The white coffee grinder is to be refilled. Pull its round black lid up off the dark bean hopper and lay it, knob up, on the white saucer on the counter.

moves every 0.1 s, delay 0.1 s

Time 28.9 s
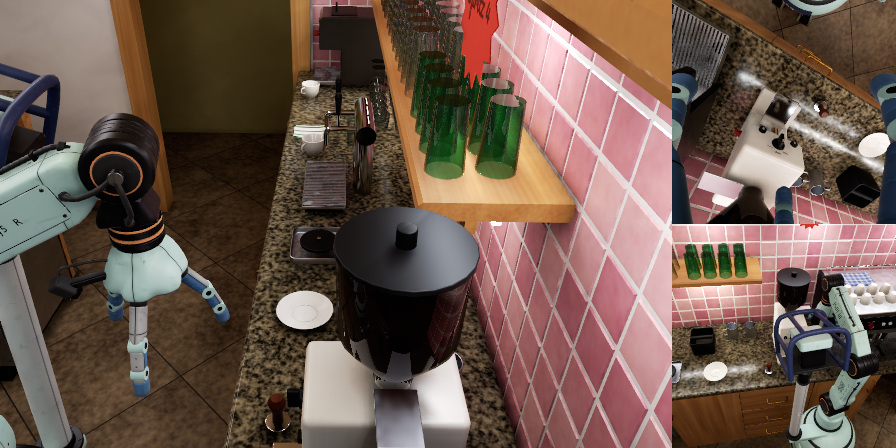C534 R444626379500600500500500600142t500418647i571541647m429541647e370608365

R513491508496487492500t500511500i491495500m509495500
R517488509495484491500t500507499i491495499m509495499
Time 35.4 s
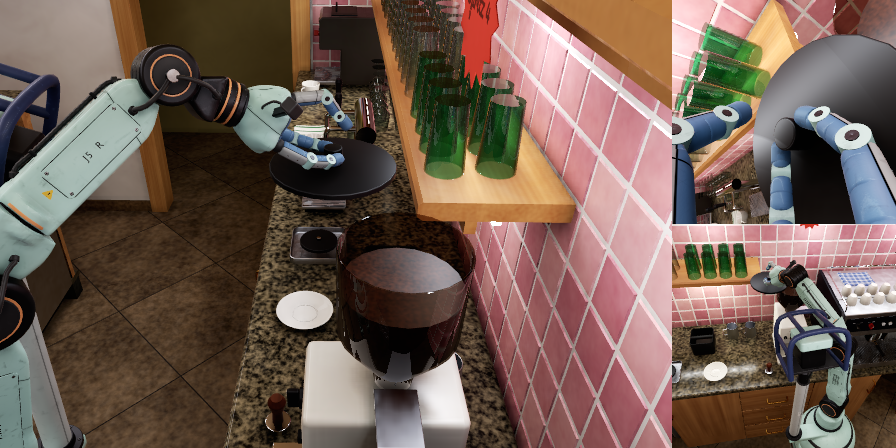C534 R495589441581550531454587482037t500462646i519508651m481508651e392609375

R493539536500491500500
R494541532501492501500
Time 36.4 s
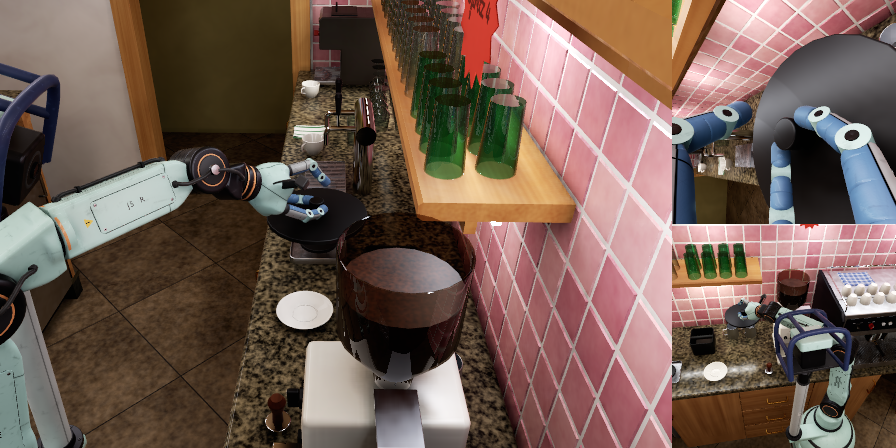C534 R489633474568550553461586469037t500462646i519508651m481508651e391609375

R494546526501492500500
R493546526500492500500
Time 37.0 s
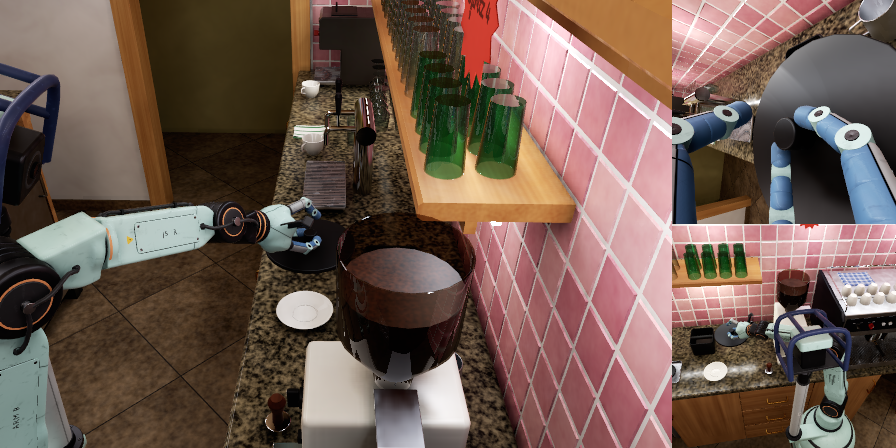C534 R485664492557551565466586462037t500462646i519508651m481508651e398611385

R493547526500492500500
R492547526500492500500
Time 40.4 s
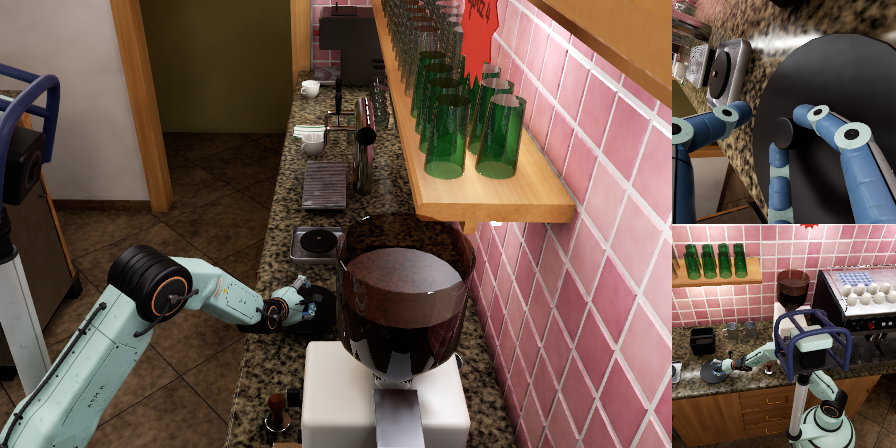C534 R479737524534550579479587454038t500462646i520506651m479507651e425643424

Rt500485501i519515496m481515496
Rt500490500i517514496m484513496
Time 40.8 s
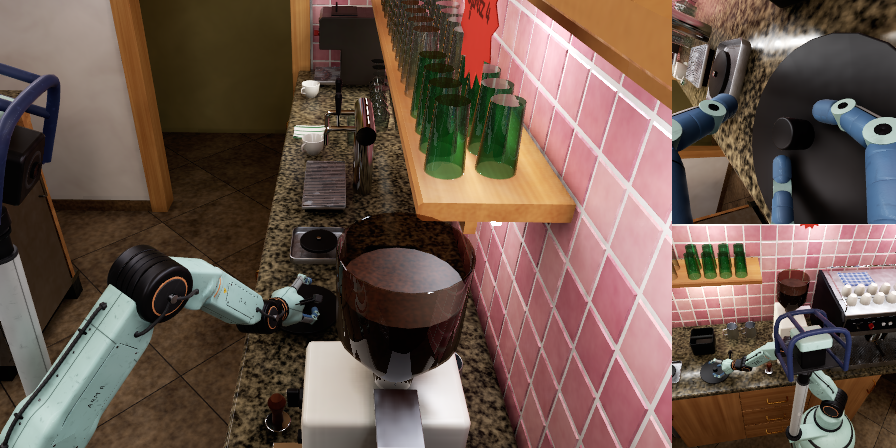C534 R479737524534550579479587454070t500449647i534518647m465518648e425643424

R499494498t500508500m501501499
R498487496500501500500t500509500i500502500
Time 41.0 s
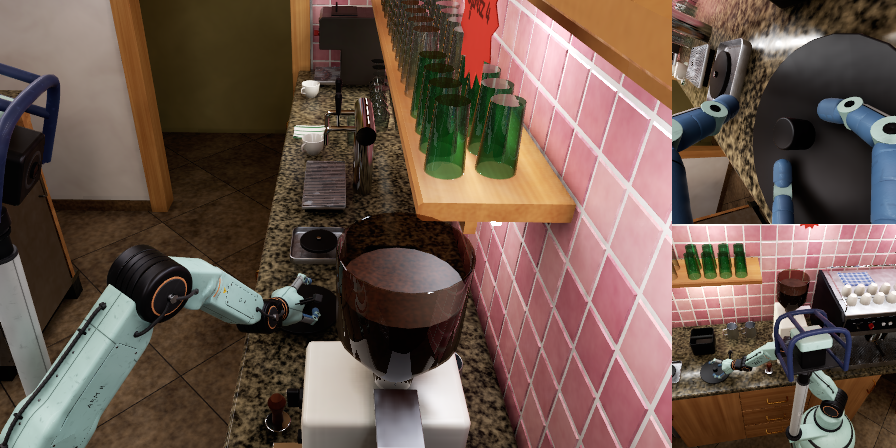C534 R479737524534550579479587454070t500452647i535519647m464520647e425643424

R497477492500501499500
R494469487500501499500i499500500
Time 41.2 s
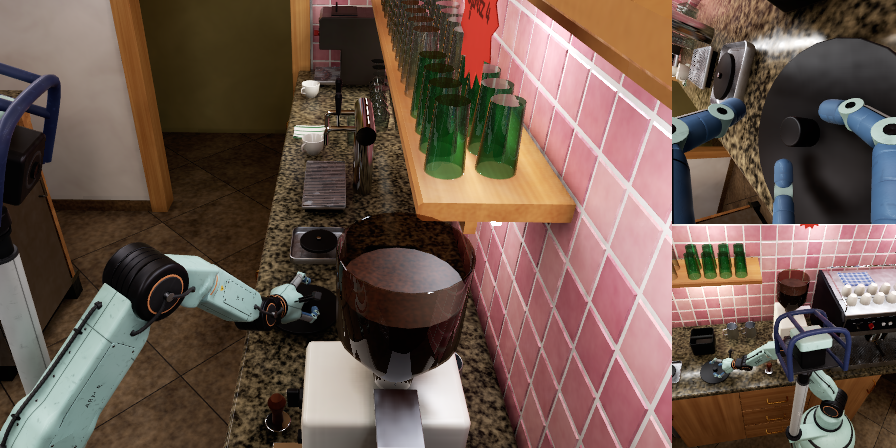C534 R479733523535550579479587454066t500458647i535521647m465520646e424641423

R492463481500502500500
R490461477500502500500
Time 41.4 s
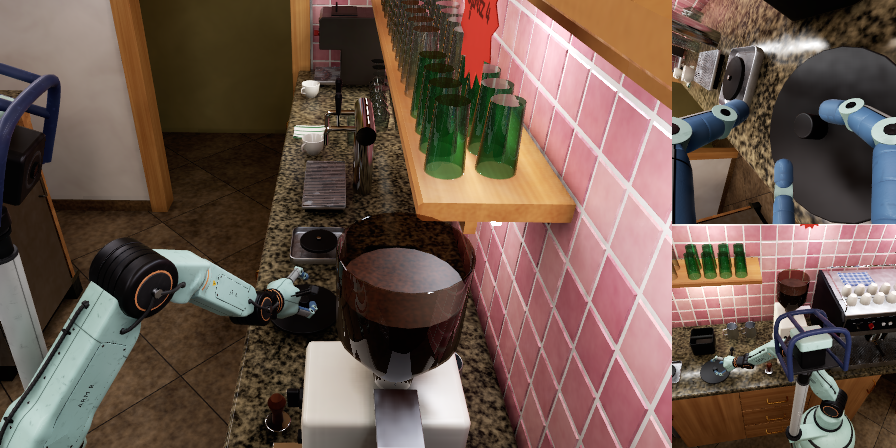C534 R477725519536550579480587455064t500460647i535521647m465520646e422636419

R490466477500502500500
R492473481
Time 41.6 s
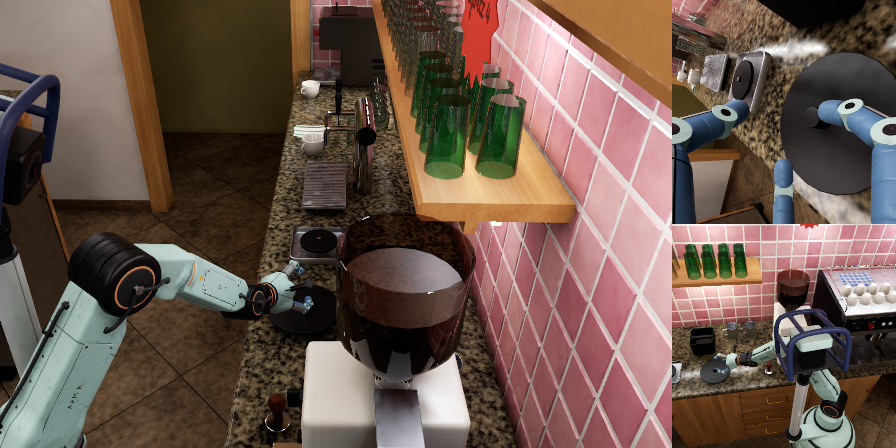C534 R475717514538549578479587455064t500460647i534520647m465520646e417629413

R495486490
hold
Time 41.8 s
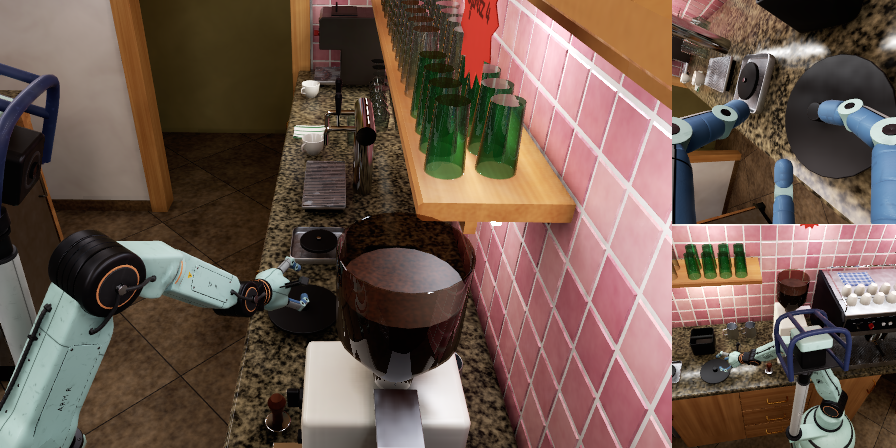C534 R474712510538549578478587456064t500460647i534520647m465520646e414625408

hold
hold
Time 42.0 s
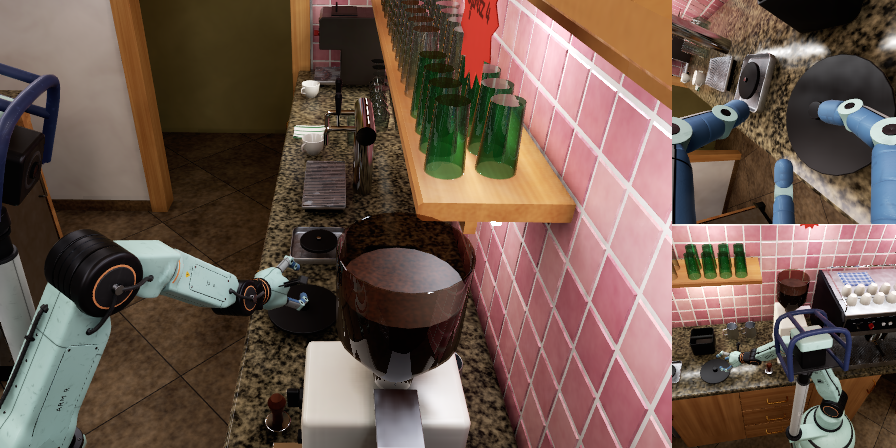C534 R473712510538550578478587455064t500460647i534520647m465520646e413624407

hold
hold
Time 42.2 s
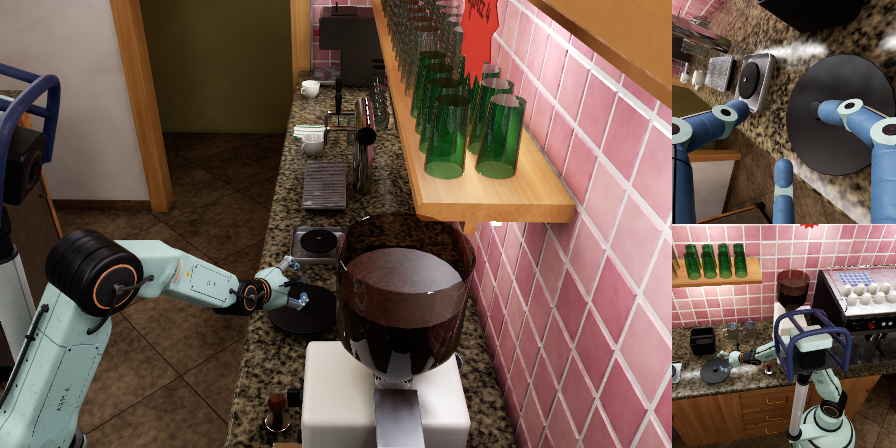C534 R473712510538550578478587455064t500460647i534520647m465520646e413624407

hold
hold
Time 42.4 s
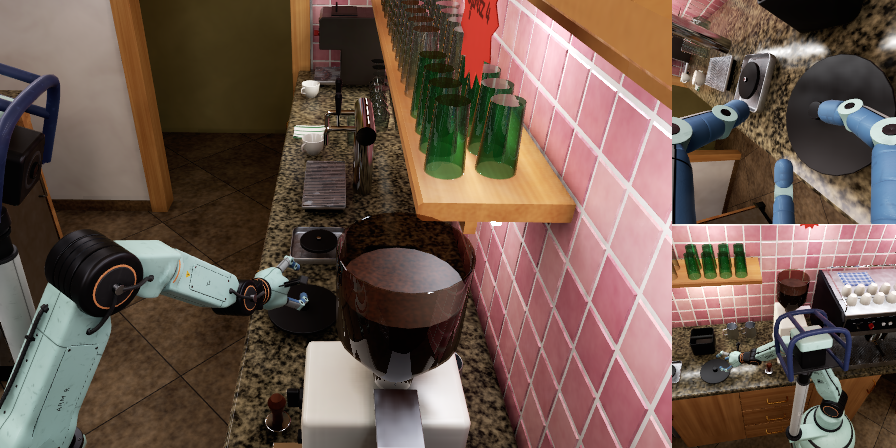C534 R473712510538550578478587455064t500460647i534520647m465520646e413624407

hold
hold
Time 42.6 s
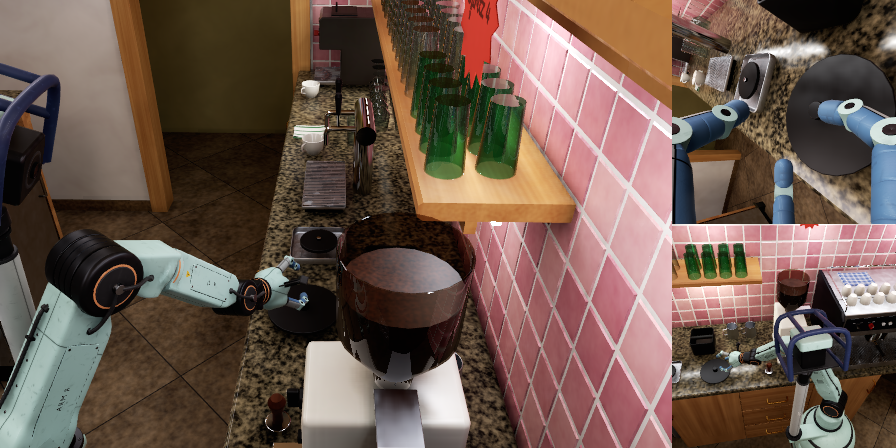C534 R473712510538550578478587455064t500460647i534520647m465520646e413624407

hold
hold
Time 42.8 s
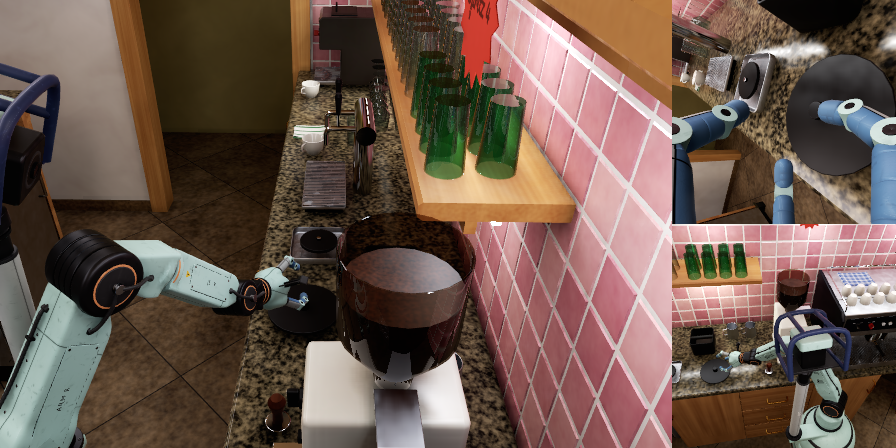C534 R473712510538550578478587455064t500460647i534520647m465520646e413624407

done
